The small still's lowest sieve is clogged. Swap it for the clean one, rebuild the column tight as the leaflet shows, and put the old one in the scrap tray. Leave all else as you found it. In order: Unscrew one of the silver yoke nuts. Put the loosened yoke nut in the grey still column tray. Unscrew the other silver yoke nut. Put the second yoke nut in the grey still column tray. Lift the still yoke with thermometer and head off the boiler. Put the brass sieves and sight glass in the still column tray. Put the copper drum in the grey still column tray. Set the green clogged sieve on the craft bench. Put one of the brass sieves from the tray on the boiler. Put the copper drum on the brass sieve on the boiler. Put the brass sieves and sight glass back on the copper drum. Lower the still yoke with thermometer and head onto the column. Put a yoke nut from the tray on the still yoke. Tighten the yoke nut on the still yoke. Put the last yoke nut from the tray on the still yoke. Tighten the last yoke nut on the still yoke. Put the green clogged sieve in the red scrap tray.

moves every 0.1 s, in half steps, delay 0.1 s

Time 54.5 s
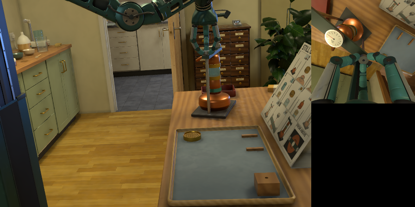C518 R542555575500600500494500400020t500482652i517510652m485509652e480514542

R502496501500426500500
R502498501500428500500i482491491
R502496501501442498500
R502496501500458500500
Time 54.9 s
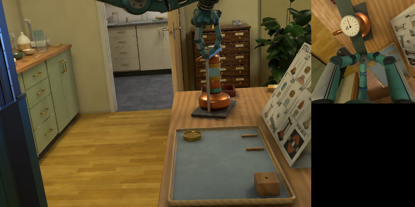C518 R542555574500600500543500410020t500483652i517510652m485509652e486499543

R502496501500478500500
R501496503500492500500i482491491
Ri482491491
Ri482492491
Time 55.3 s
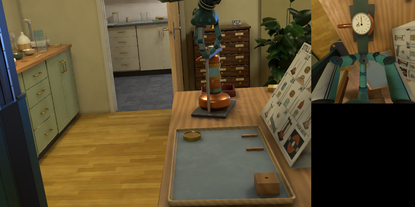C518 R542555574499600500556501417020t500483652i517510653m485509652e488493544

Rt500510496i486494494m512493494
R502500501t500504499i495498498m504498498
Rt500499500i501500500m499500500
Rt500499500i501501500
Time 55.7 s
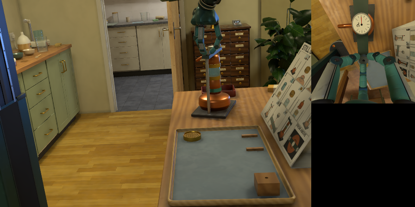C518 R542555574500600500556500417023t500481653i518510653m483510653e488492544

R502502501500502500500t500498500i502501500m499501500
R502502501500518500500t500498499m499501499
R500502500500536500500t500494499i504503499m496502499
R498502499500560500500t500494500i504502500m495503500
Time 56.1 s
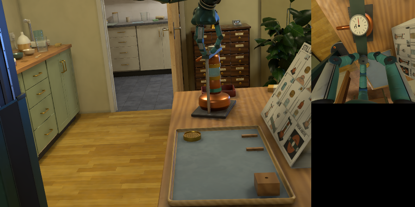C518 R542555575500600500541500409030t500477652i520512652m480511652e486499543

R498500499500578500500i503502500m495503500
R498502499500586500500m498501500
R498502499500586500500
R497502501500586500500
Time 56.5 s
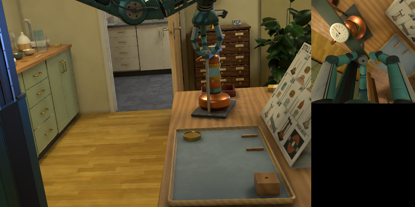C518 R542556574500600500488500401036t500474653i522513653m477513652e478516542

R497500501500588500500
R499500502500588500500
R500500500500584500500
R499500502498568499500
